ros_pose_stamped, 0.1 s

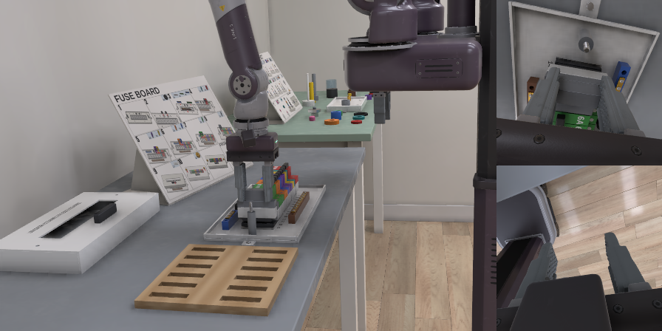R 186 -425 132, 0 0 -100, 0 -100 0, 58. L 311 201 79, 0 0 -100, 99 15 0, 44. Base. Camera -186 1347 427, 40 -89 -22, -92 -39 -6
right_pose: {position: {x: 0.1857, y: -0.4252, z: 0.1316}, orientation: {x: -1.000, y: 0.002, z: 0.000, w: 0.002}}
right_gripper: {position: 0.0576}
left_pose: {position: {x: 0.3112, y: 0.2013, z: 0.0786}, orientation: {x: 0.652, y: 0.758, z: 0.000, w: 0.000}}
left_gripper: {position: 0.0440}
base: {forward: 0.0000, left: 0.0000, turn_left: 0.000}

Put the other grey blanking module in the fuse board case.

right_pose: {position: {x: 0.1856, y: -0.4254, z: 0.1315}, orientation: {x: -1.000, y: 0.002, z: 0.000, w: 0.002}}
left_pose: {position: {x: 0.3114, y: 0.1988, z: 0.0761}, orientation: {x: 0.652, y: 0.758, z: 0.000, w: 0.001}}
left_gripper: {position: 0.0341}
base: {forward: 0.0000, left: 0.0001, turn_left: 0.000}
